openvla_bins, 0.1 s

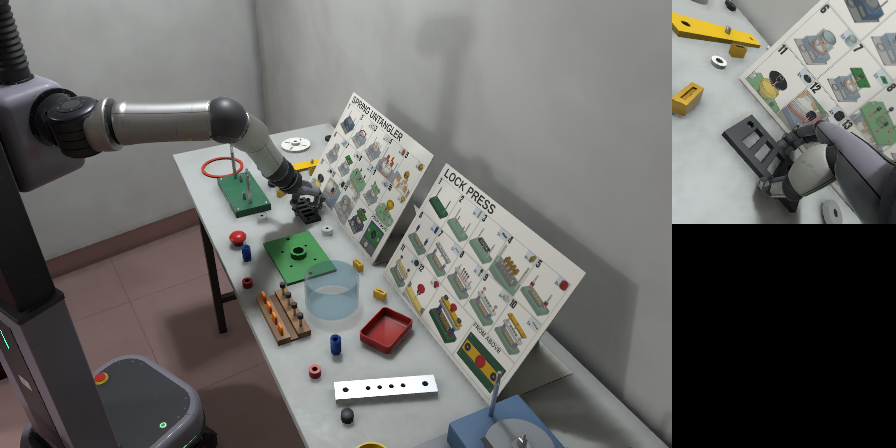R -81 -40 1604, -4 77 64, 87 -29 40, 41, tips 13 12 105, 20 66 105, 5 65 105, -8 34 51. Base. Camera 887, -2 -82 -57

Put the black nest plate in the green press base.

128 123 124 128 128 128 84 128 128 128 128 128 128 128 128 128 128 128 126 128 128 128
